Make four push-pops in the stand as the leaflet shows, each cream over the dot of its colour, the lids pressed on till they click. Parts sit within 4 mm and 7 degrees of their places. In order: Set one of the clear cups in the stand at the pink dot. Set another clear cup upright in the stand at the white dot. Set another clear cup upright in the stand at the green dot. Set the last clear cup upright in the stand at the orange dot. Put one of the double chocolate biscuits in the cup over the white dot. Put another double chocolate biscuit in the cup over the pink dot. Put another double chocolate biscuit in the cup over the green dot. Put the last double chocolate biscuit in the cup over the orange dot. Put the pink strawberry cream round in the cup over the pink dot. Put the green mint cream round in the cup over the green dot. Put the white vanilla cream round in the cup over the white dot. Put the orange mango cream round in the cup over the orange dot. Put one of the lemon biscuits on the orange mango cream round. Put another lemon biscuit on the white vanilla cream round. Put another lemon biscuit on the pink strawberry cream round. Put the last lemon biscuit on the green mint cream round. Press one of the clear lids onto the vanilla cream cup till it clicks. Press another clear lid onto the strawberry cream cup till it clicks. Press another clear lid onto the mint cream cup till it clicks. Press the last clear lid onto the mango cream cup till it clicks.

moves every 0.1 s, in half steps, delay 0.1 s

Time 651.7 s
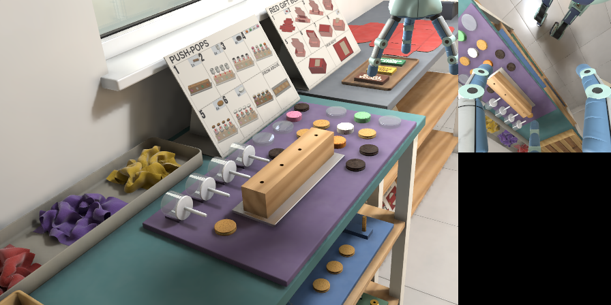C530 R579592478500600500480500402142t500418647i571541647m429541647e655489463

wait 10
B503501495
B510504483
B519507468
B529510453
B536512442
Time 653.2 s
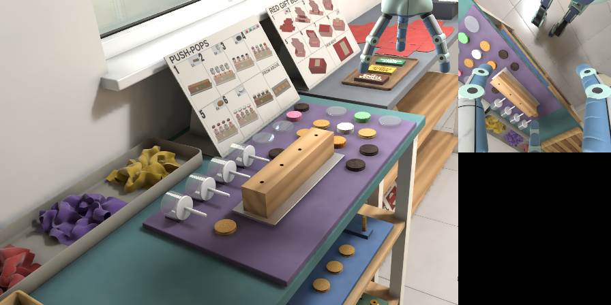C530 R573591485499600500472500404142t500418647i571541647m429541647e647489463

B540513435
B542513431
B541513432
B537512439
B532510448
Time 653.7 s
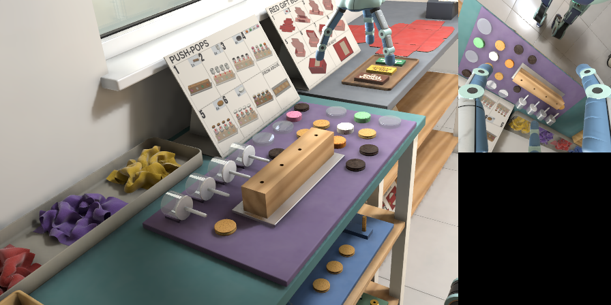C530 R558592504500600500450500413142t500418647i571541647m429541647e628489465

B523507462
B514505476
hold
hold
hold
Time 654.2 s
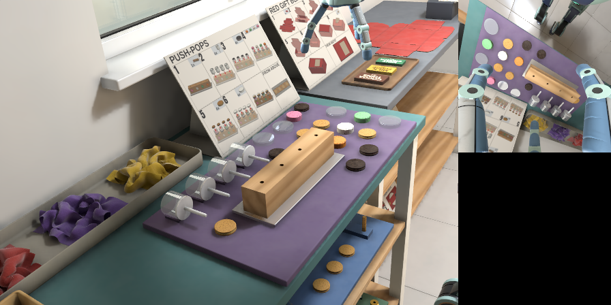C530 R554592513500600500442500419142t500418647i571541647m429541647e617489469

hold
hold
hold
hold
R497502501500498500500t500501500i499500500m501500500
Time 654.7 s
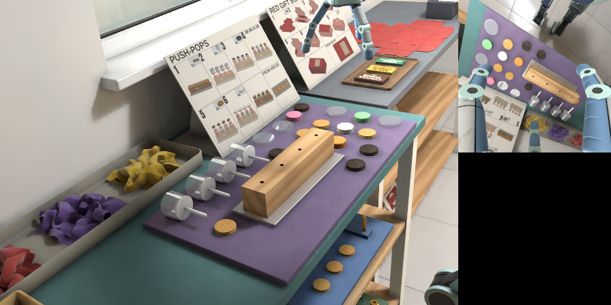C530 R554592513500600500442500419142t500418647i571541647m429541647e618489468

R475518504498484499500t500512500i490494500m510494500
R453536507496470499500
R444546510496464499500t500510499i491495499m509495499
R445544511496464501500t500507499i491495499m509495499
R446544509496464501500t500506500i490495500m510495500
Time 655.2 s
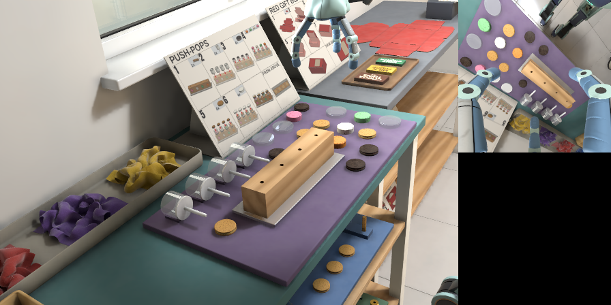C530 R543601515501600497465498406119t500432646i558534647m442534647e605493477

R447544507497464501500t500506500i490494500m510494500
R447546507497462501500t500506500i489494500m511494500
R449546508496462501500t500507500i490494500m510494500
R446546509496464501500t500508500i491494500m509494500
R444544508496464501500t500508500i496497500m504497500
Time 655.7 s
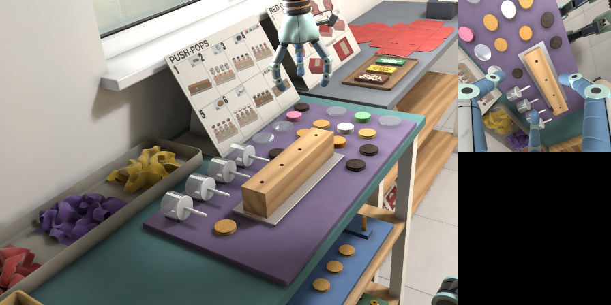C530 R528613518503600494500494400088t500443646i543525647m457525647e588502485

R444544508496464501500t500509500i496498500m504498500
R442544508497464501500t500509500m502499500
R444544508497464501500t500501500i494497499m506497499
R444548508496462501500t500509499i484491497m516491497
R444548508496464501500t500505500i495497500m505497500
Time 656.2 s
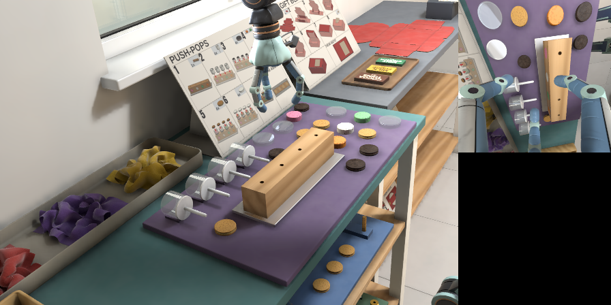C530 R513626520507599491535490407069t500452646i534520646m465520646e572515492

R444548508497464501500t500502500i505503501m495503501
R442546509497464501500
R442544509496464501500
R444546508496464501500m498501500
R445548506497464501500i501500500
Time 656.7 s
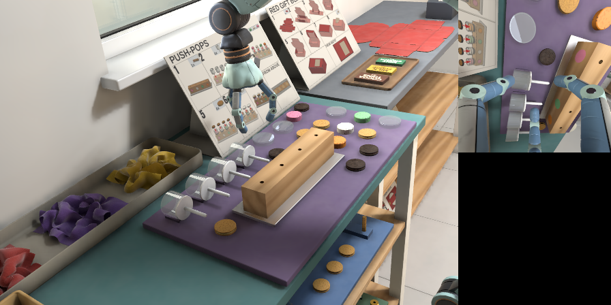C530 R499637522510599490562486423074t500455646i539522647m461522647e561529496

R447544507497466501500
R455540508497470501500
R473524505497480501500
hold
hold
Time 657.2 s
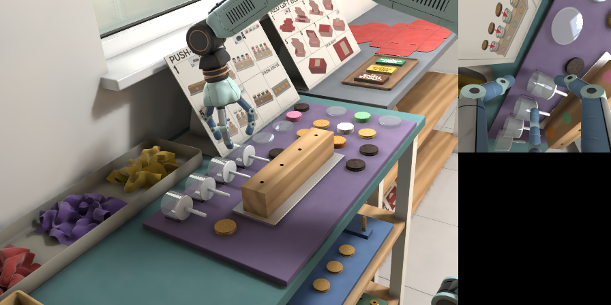C530 R488646524513599490579484441074t500455646i539522647m461522647e551547498

hold
hold
R500502500
hold
hold
hold
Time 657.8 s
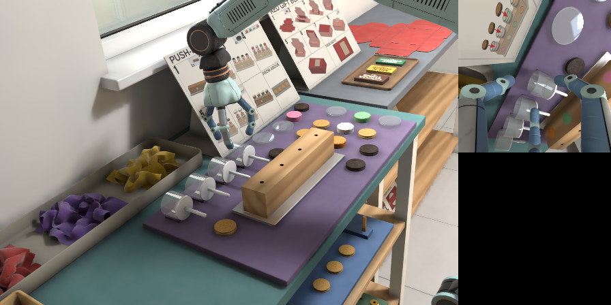C530 R488647524512599490579484441074t500455646i539522647m461522647e551547498

R500516500
R503534499
R503538499
R500532500
R500528500
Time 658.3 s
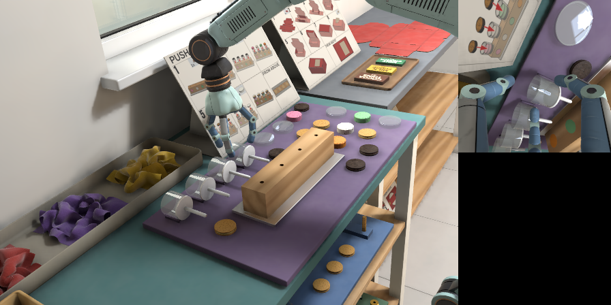C530 R488653524512599490579484441074t500455646i539522647m461522647e550550498

R501524498
R500514500
R500504500
hold
hold
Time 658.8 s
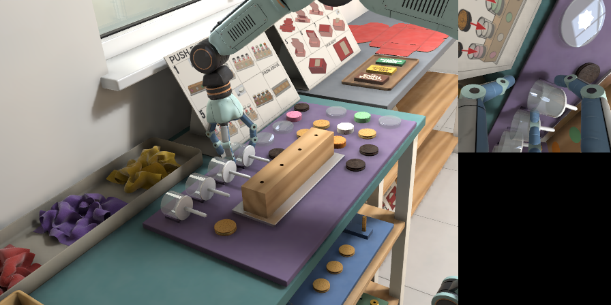C530 R488657524512599490579484441074t500455646i539522647m461522647e549553498

Ri492496500m510495500
Ri493496503m507496503
Ri486492498m515491497
Ri484491495m515491495
Ri484492495m516491495
Ri482495495m518495495
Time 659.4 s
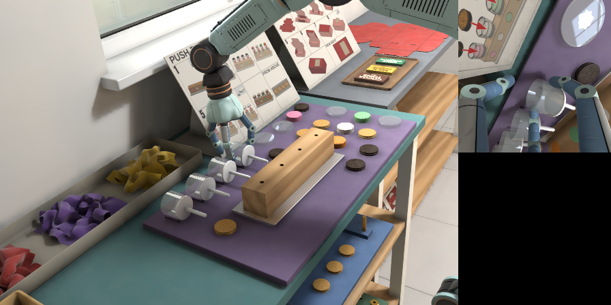C530 R488657524512599490579484441060t500455646i532514647m469514646e549553498

Ri480499494m519498494
hold
hold
R505468498504500501500m519499495
R510438497508502503500
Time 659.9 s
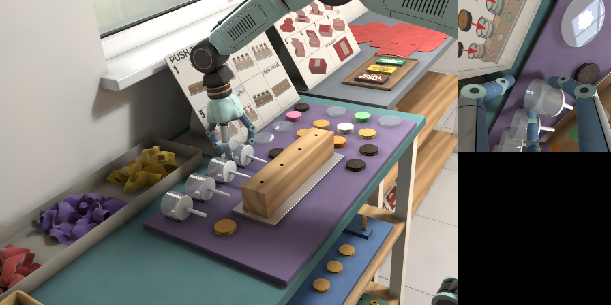C530 R488657524512599491579485441060t500455646i531515646m469513646e550550498

R513430494514508509500
R517442495523512514500
R521446495528514516500
R523452493528516516500
R529452491530516517500
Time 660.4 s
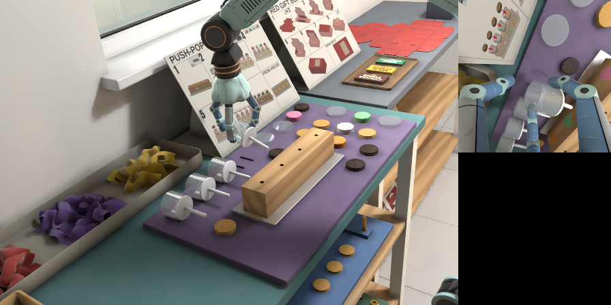C530 R493640523501600509574505433060t500455646i531515646m469513646e560527490

R535454491531514515500
R537460492529514514500
R539466492528516516500
R541470491530516517500
R542472489529516514500
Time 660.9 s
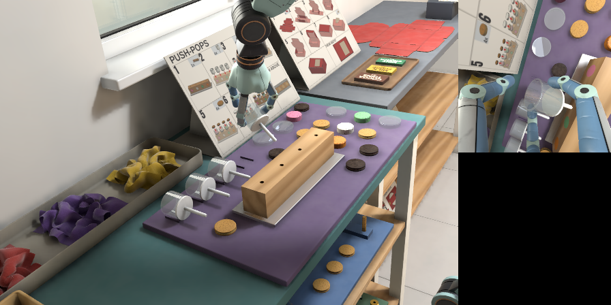C530 R501629522490593535562533429060t500455646i531515646m468513646e570513482

R544474490528516516500
R546478490530516517500
R548482491530516517500
R548486489528514516500
R548486489528516516500
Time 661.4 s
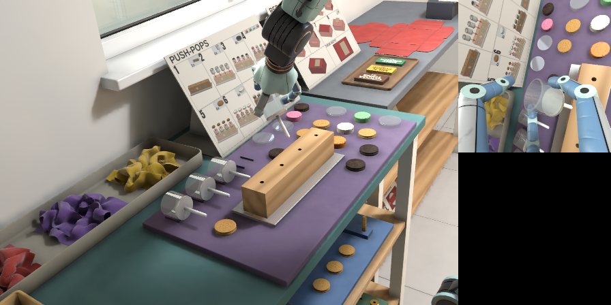C530 R515622519484576563543563435060t500455646i531515646m468513646e578505473

R550488490530516517500
R553490489530516517500
R553492489528516516500
R552496491528516516500
R550498490530516517500
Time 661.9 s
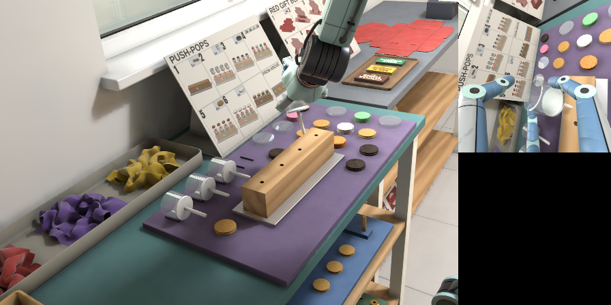C530 R529618516484553583523584451060t500455646i531515646m468513646e574507467

R551500488531516515500
R551504488529516514500
R546512490528516516500
R537516492524514515500
R523512495516508508500
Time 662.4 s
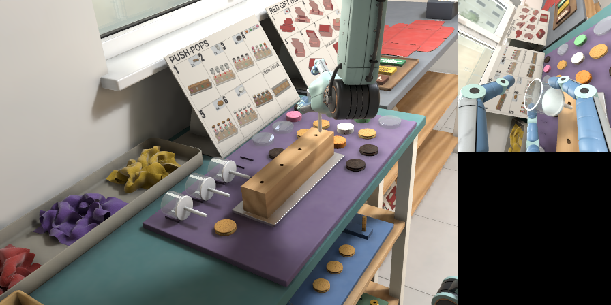C530 R542619513490526596504596474060t500455646i531515646m468513646e561518461

hold
R502502501
hold
hold
hold
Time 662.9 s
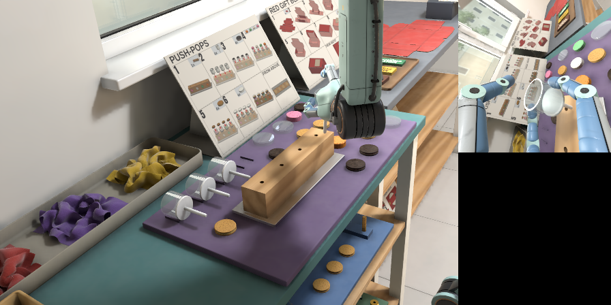C530 R544620513492522597502598478060t500455646i531515646m468513646e559520460

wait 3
R478502509499500496500
R458504517499500491500
R469506515500500494500
R490506505
R498510499
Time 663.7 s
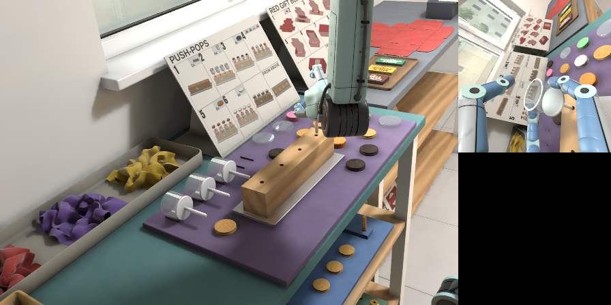C530 R539621516493522597506597478060t500455646i531515646m468513646e558521462

R500514500
R500516500
R500514500
R500510500
hold
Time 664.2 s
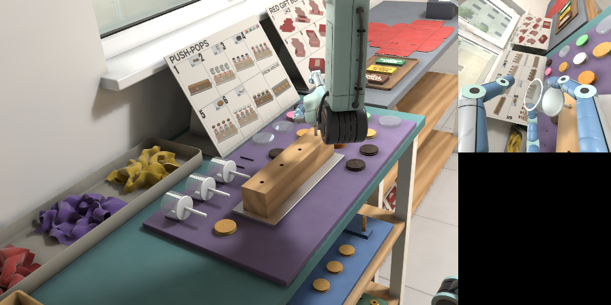C530 R538624516493522597506597478060t500455646i531515646m469513646e555525462

hold
hold
R500520500
R500540500
R498542499
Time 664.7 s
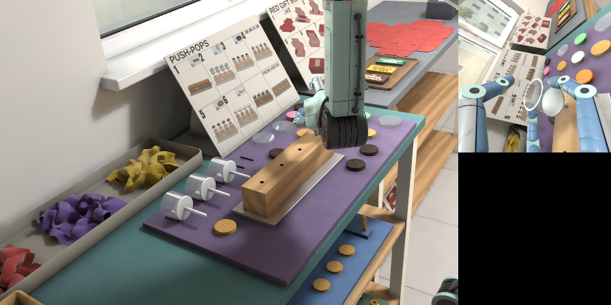C530 R538629516493522597506597478060t500455646i531515646m469513646e552529462

R500538500
R500532500
R500526500
R502514501
R500504500498500499500
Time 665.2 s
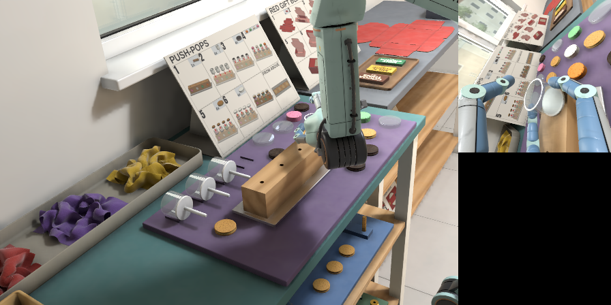C530 R538637516493522597506597478060t500455646i531515646m469513646e548536462

R500500500
hold
Ri506504500m495504500
Ri514508501m487508501
Ri515509501m485508501
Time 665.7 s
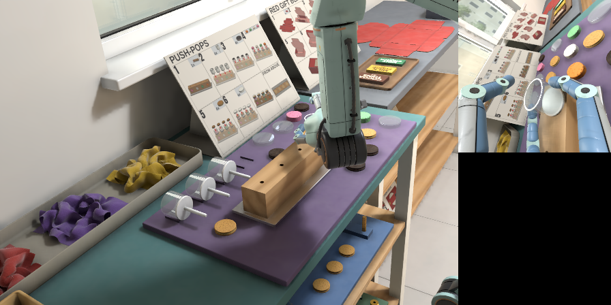C530 R538637516493523597506597478067t500455646i536518647m465516647e548536462

Ri514508500m486509500
Ri505504499m493506499
Ri499502499m500504499
Rm503502500
Ri497500500
Rm502500500
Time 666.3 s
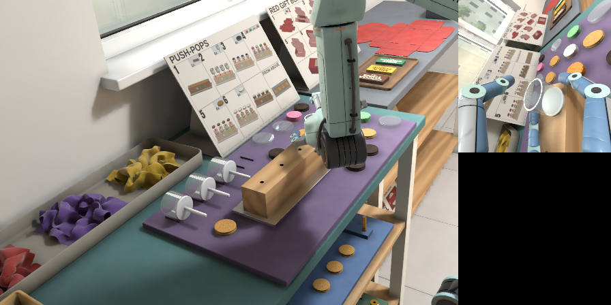C530 R538637516493523597506597478082t500455646i544525646m455525647e548536462

hold
hold
R499472502488494492500i495498500m505498500
R499444502476488485500
R497432503469486485500i499500500m501500500
R487438502470486483500t500505500i495497500m505497500
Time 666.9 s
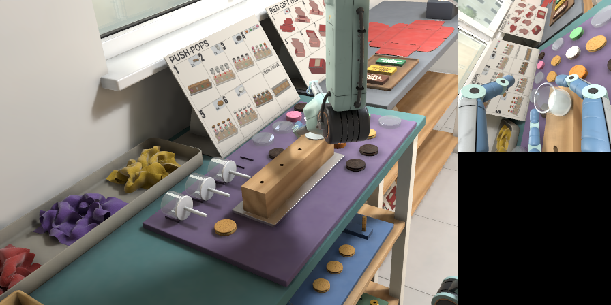C530 R538628516489538592516592464077t500455646i540524646m459524647e560519465

R467448497470488483500t500500501i500499500m501500500
R453464494470488483500t500504499i493496499m507496499
R443482493470486483500t500498500i501500500m499500500
R437494493468486483500m499500500
R435504492468486483500
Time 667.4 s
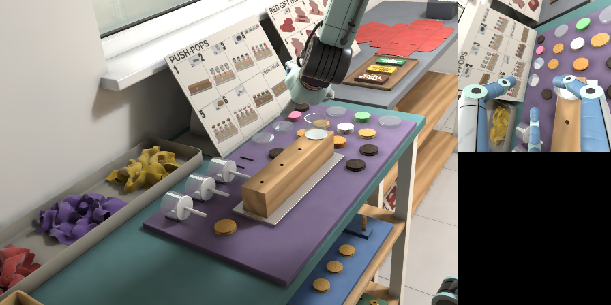C530 R527620514486562577533576445070t500457646i537522646m463522646e576505468

R437512493469486485500i501501500
R439518494469486485500
R444522496470486483500
R443524493470484483500
R443524493469484485500
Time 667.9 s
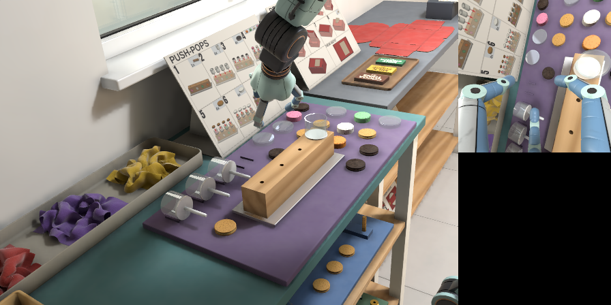C530 R508626512490585551553548430074t500455647i539523646m461522646e573508474

R444524496469486485500
R443526495467486484500
R443528495469486485500
R443530495469484485500
R447532494468484483500
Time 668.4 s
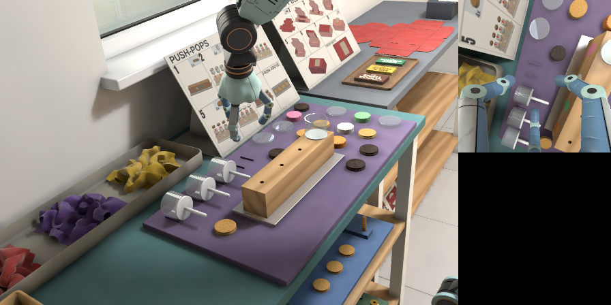C530 R493633510498597523567518428074t500455647i539523646m461522646e562521480

R447532494468486483500
R444534496469486485500
R444538496469486485500
R453540496469486485500
R461540497472488488500
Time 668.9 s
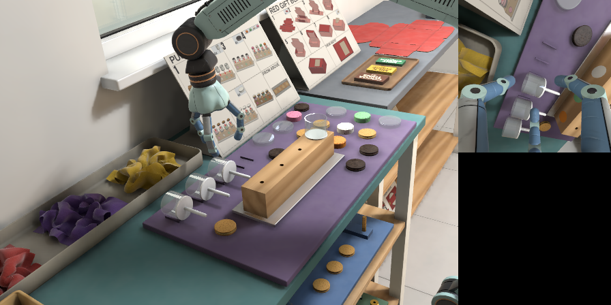C530 R479643508513599494577486437074t500455647i539523646m461522646e547548488

R477526498483492494500
R494508500494498498500
hold
hold
hold
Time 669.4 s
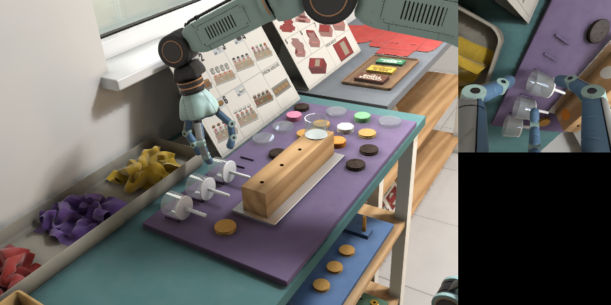C530 R476646507516598487578479441074t500455647i539523646m461522646e544558490

hold
hold
R501518498
R501536498
R501540498500498500500
R500534500
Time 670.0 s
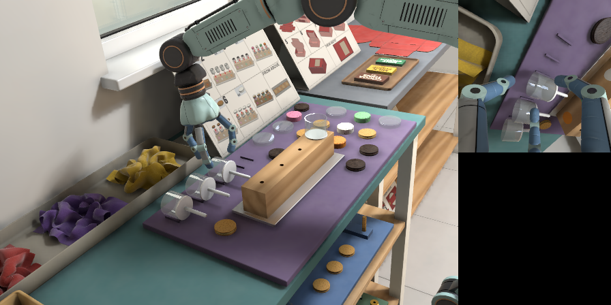C530 R476651507517598487578479441074t500455647i539523646m461522646e543562490

R500528500
R500522500
R501514498
hold
R500500500
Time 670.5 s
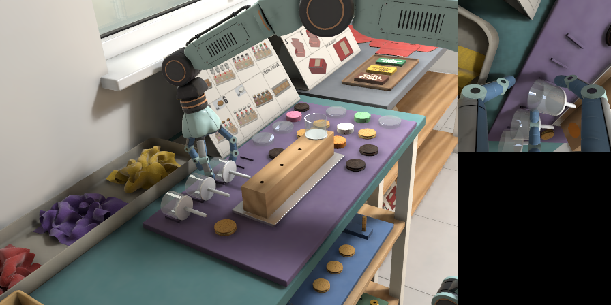C530 R476657507517598487579479442074t500455647i539523646m461522646e543564490

hold
Ri492495500m510495500
Ri494496503m507496503
Ri487492498m515492497
Ri484491496m515491496
Ri484491495m516491495
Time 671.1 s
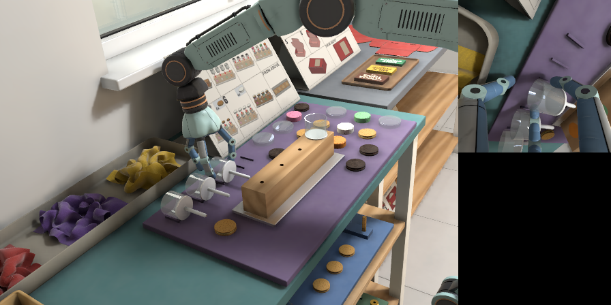C530 R476657507516598487579479442061t500455647i533516647m469515647e543564490

Ri483495495m517494495
Ri481498495m518497495
Ri480499495m518499495
hold
hold
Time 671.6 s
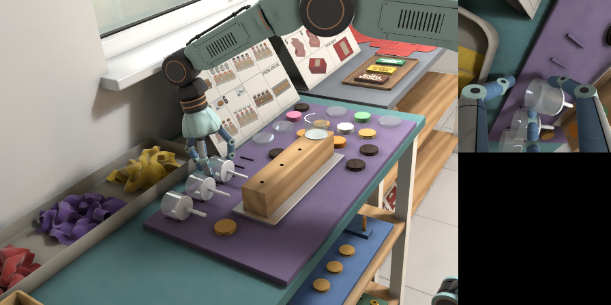C530 R476657507516598487579479442059t500455647i532514647m469512646e543564490

R504466499503502503500
R510434501507504505500
R516428497517506512500
R522442493526510517500
R527446490529512519500
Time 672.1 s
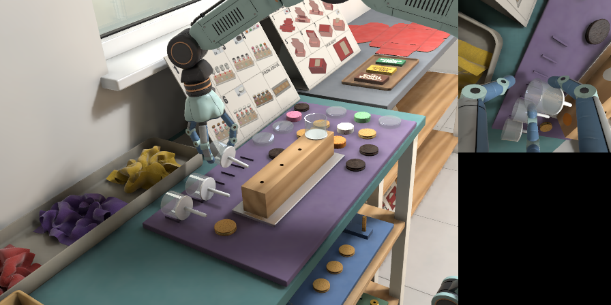C530 R479644507507600499577494436059t500455647i532515647m469512646e549542486

R530448492529512519500
R534450493529512521500
R539454492529514521500
R541458491529514519500
R546464490531514519500
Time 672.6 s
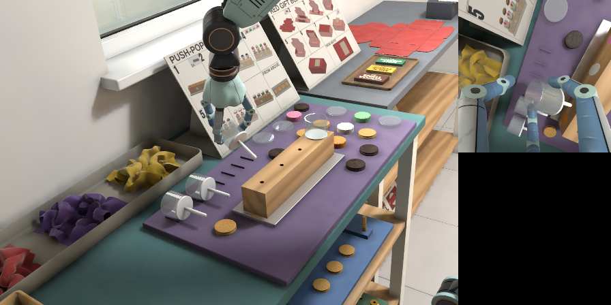C530 R488630505490596527566527430059t500455647i532515647m469512646e563518477

R549470492531512519500
R551472492529512519500
R551476492529514521500
R552480491529514521500
R554482491529514519500
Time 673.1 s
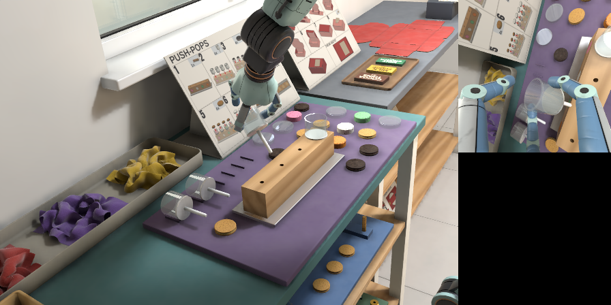C530 R502623503478581554550557435060t500455647i532515647m469512646e574507469

R554482491531514521500
R554486491531514521500
R554492491531514521500
R556494492531514521500
R556496490529514521500
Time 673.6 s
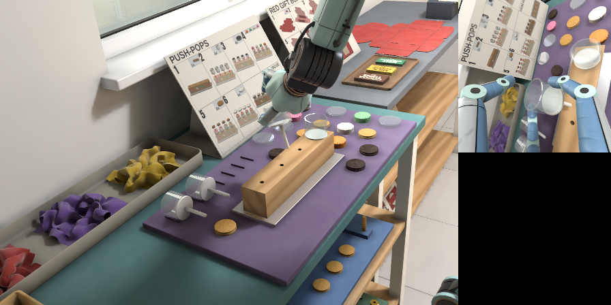C530 R517619501473557578529582450060t500455647i532515647m469512646e574506462

R556500490529514519500
R556504490529514519500
R552510491529514521500
R542514494526512517500
R524510498516508510500
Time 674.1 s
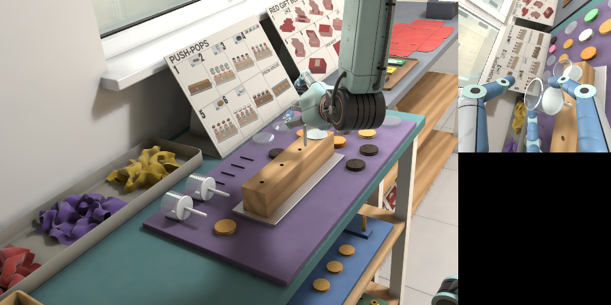C530 R531619499475530592508596472060t500455647i532515647m469512646e563516453

hold
R502500501
hold
hold
hold
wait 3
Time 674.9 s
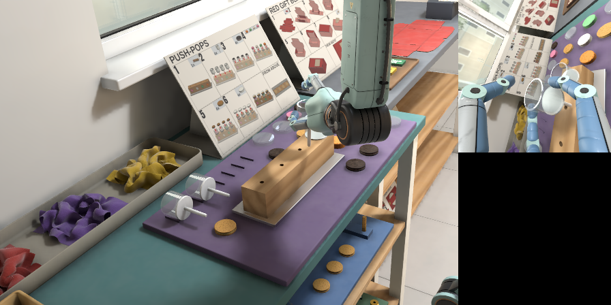C530 R533620499476527593506596474060t500455647i532515647m469512646e562518452

R476504502501500496500
R458506506505500493500
R468506506
R489508502
R500510500
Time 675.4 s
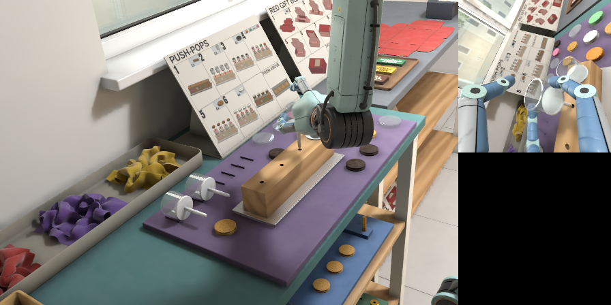C530 R526621500477526594509597476060t500455647i532515647m469512646e559521453

R502514501
R500516500
R500516500
R500510500
R500504500
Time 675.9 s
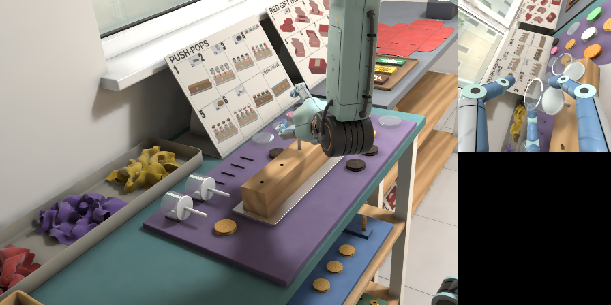C530 R527625500477526594509597476060t500455647i532515647m469512646e557523452

hold
hold
R500520500
R501538498
R501542498
R500540500
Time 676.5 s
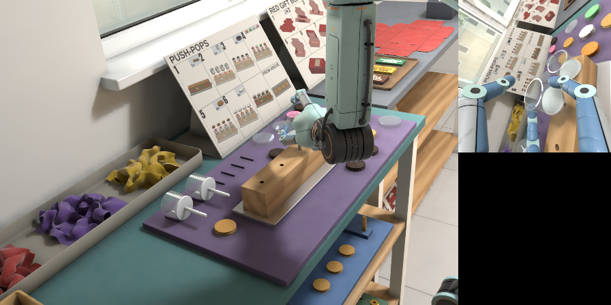C530 R527630500477526594509597476060t500455647i532515647m469512646e552530451

R500532500
R500526500498500499500
R502514501
R502504501
hold
